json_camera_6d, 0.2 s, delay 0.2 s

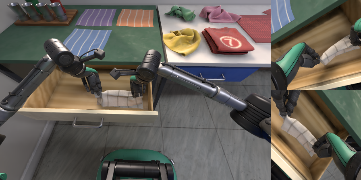R 1 27 493, 0 81 59, -26 -57 78, 0, tips 14 49 121, 21 53 125, 4 53 125, -13 49 122, -27 51 109. L -169 5 478, 17 84 52, 8 51 -86, 0, tips 16 -37 126, 23 -51 126, 4 -51 127, -12 -47 122, -28 -49 109. Base. Camera 1152, -1 -52 -85
{"right": {"position": [0.001, 0.027, 0.493], "rotation": [-0.964, 0.155, -0.214, -0.264, -0.566, 0.781], "gripper": 0.000, "thumb": [0.014, 0.049, 0.121], "index": [0.021, 0.053, 0.125], "middle": [0.004, 0.053, 0.125], "ring": [-0.013, 0.049, 0.122], "little": [-0.027, 0.051, 0.109]}, "left": {"position": [-0.169, 0.005, 0.478], "rotation": [0.983, -0.183, -0.022, 0.076, 0.513, -0.855], "gripper": 0.000, "thumb": [0.016, -0.037, 0.126], "index": [0.023, -0.051, 0.126], "middle": [0.004, -0.051, 0.127], "ring": [-0.012, -0.047, 0.122], "little": [-0.028, -0.049, 0.109]}, "base": [0.000, 0.000, 0.000]}

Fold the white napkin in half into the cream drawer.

{"right": {"position": [0.001, 0.027, 0.493], "rotation": [-0.964, 0.155, -0.214, -0.264, -0.565, 0.781], "gripper": 0.000, "thumb": [0.017, 0.060, 0.115], "index": [0.020, 0.042, 0.120], "middle": [0.004, 0.048, 0.122], "ring": [-0.013, 0.049, 0.122], "little": [-0.027, 0.051, 0.109]}, "left": {"position": [-0.167, 0.010, 0.479], "rotation": [0.994, -0.098, -0.057, -0.019, 0.350, -0.937], "gripper": 0.000, "thumb": [0.018, -0.065, 0.114], "index": [0.019, -0.035, 0.119], "middle": [0.005, -0.043, 0.122], "ring": [-0.012, -0.047, 0.122], "little": [-0.028, -0.049, 0.109]}, "base": [0.000, 0.000, 0.000]}
